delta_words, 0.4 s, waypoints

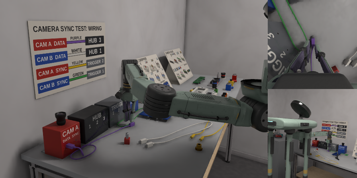R -19 424 1101, 0 100 -1, 73 -1 -68, 15. Base. Camera 1330, 0 25 97, 100 0 0

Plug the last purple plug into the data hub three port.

R left 2 down 7 away 2 tipaway 0 close 3 B501500500
